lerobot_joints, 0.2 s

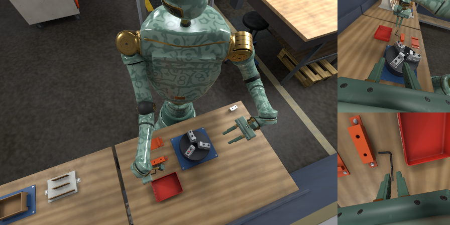R joints 40 -14 6 60 23 -117 106, 544 -158 64, 3 -1 -100, 91 41 3, 14. L joints -12 31 17 120 114 -90 148, 358 251 196, 38 -78 -49, -90 -44 -1, 42. Torso joints 430. Base. Camera 649 -25 1029, -45 -4 -89, -6 100 -1
{"right_j1.pos": 40.4, "right_j2.pos": -13.7, "right_j3.pos": 6.2, "right_j4.pos": 60.3, "right_j5.pos": 23.4, "right_j6.pos": -116.6, "right_j7.pos": 106.4, "right_grip.pos": 13, "left_j1.pos": -12.5, "left_j2.pos": 31.4, "left_j3.pos": 16.8, "left_j4.pos": 120.5, "left_j5.pos": 114.4, "left_j6.pos": -90.3, "left_j7.pos": 147.6, "left_grip.pos": 38, "t1.pos": 430.1, "forward.pos": 0.0, "left.pos": 0.0, "turn_left.pos": 0.0}

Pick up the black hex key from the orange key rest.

{"right_j1.pos": 41.7, "right_j2.pos": -14.3, "right_j3.pos": 8.7, "right_j4.pos": 57.4, "right_j5.pos": 21.2, "right_j6.pos": -115.2, "right_j7.pos": 113.5, "right_grip.pos": 13, "left_j1.pos": -12.5, "left_j2.pos": 31.4, "left_j3.pos": 16.8, "left_j4.pos": 120.4, "left_j5.pos": 114.4, "left_j6.pos": -90.4, "left_j7.pos": 147.6, "left_grip.pos": 38, "t1.pos": 430.1, "forward.pos": 0.2, "left.pos": -0.1, "turn_left.pos": 0.0}
